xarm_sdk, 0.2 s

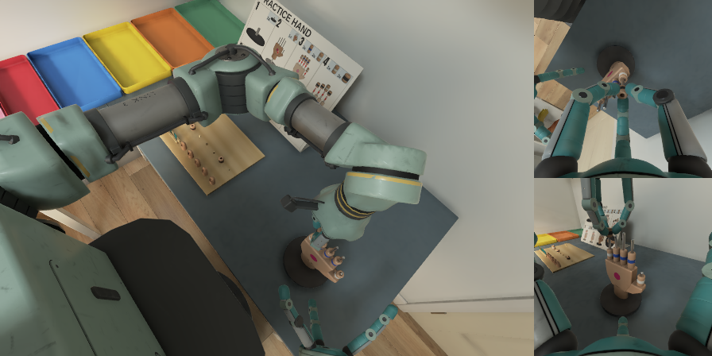R 357 -147 164, 76 64 0, 56 -66 -50, 142, tips 0 -109 127, 96 55 129, -96 55 129. L 419 -52 208, 0 1 -100, 25 97 1, 11, tips 0 13 147, 12 -7 146, -13 -7 147. Base. Camera 199 -54 690, 38 29 -88, 75 -65 11
right.set_servo_cartesian([356.6, -146.8, 163.8, -90.0, -60.0, -49.9])
right.set_gripper_position(850)
right.move_thumb(0.0, -109.1, 127.4)
right.move_index(95.6, 55.3, 128.6)
right.move_middle(-95.6, 55.2, 128.6)
left.set_servo_cartesian([418.8, -51.6, 207.5, 179.7, -0.3, 165.4])
left.set_gripper_position(67)
left.move_thumb(0.0, 12.5, 146.5)
left.move_index(12.1, -6.8, 145.8)
left.move_middle(-12.5, -7.2, 146.5)
base.move(0.0, 0.0, 0.0)

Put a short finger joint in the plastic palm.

right.set_servo_cartesian([356.6, -146.8, 163.8, -90.2, -60.0, -49.7])
right.move_thumb(0.0, -109.2, 127.3)
right.move_index(95.3, 55.0, 128.9)
right.move_middle(-95.3, 55.0, 128.9)
left.set_servo_cartesian([419.3, -51.6, 205.7, 179.7, -0.3, 165.4])
left.set_gripper_position(0)
left.move_thumb(0.0, 4.5, 142.7)
left.move_index(2.3, -1.8, 140.3)
left.move_middle(-2.6, -1.3, 141.2)
base.move(-0.1, 0.1, 0.0)
